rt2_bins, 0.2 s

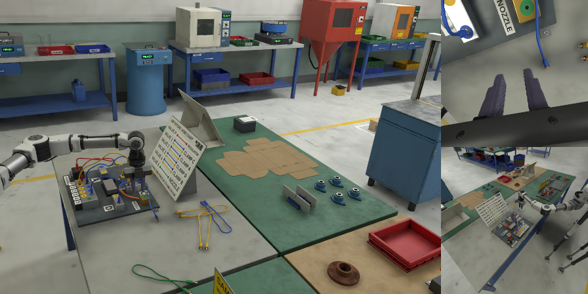R 770 276 142, 0 -2 -100, 100 1 0, 26. Base. Camera 550 -1113 1003, 35 83 -43, 93 -36 5

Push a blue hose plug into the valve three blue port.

0 141 125 125 101 128 137 194 128 128 128
